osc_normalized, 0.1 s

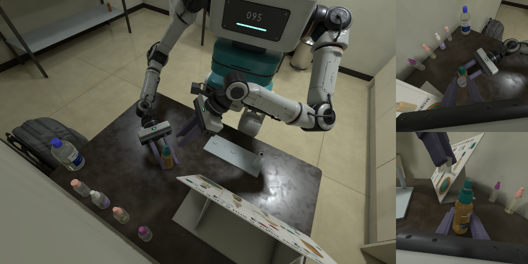R 538 -123 37, 58 76 -31, 79 -61 0, 41. L 496 -92 168, 31 -47 -83, -83 -56 1, 26. Base. Camera 828 73 695, -58 -19 -79, -38 92 6

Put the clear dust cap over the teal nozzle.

[0.000, 0.000, 0.000, 0.000, 0.000, 0.000, 0.45, 0.013, -0.033, 0.006, 0.000, 0.000, 0.000, 0.66, 0.000, 0.000, 0.000]
